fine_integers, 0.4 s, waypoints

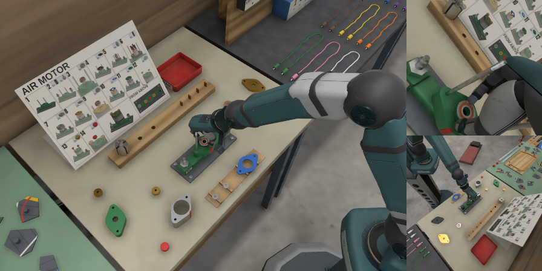R 495 -376 71, -5 -8 -100, 82 -57 0, 17, tips 15 20 124, 16 59 125, 7 45 63. Base. Camera 514 238 964, -2 -58 -82, -100 3 0
49544,-37600,7097,27428,14306,-1228,1724,1466,1977,12444,1564,5945,12515,682,4458,6310,0,0,0

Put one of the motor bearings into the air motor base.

49607,-37577,6998,27339,14341,-1189,2721,1480,1171,12435,1470,7155,12514,675,4410,6331,10,-1,-1
